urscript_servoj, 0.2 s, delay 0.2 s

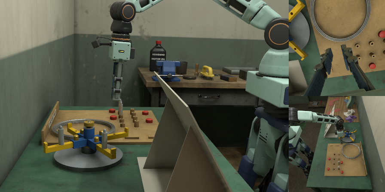R joints 37 54 54 88 -49 59 24, 601 -24 1004, 6 1 -100, 10 -100 0, 26. Torso joints 455. Base. Camera 640 1147 1249, -12 -97 -21, -99 11 4
servoj([0.6405, 0.9453, 0.9414, 1.5427, -0.8563, 1.0318, 0.4185])
rq_move(206)
set_torso([0.455])
set_base([0.000, 0.000, 0.0000])

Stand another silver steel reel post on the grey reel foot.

servoj([0.7754, 0.9429, 0.9481, 1.5808, -0.8746, 1.0001, 0.3064])
set_base([0.000, 0.000, -0.0004])
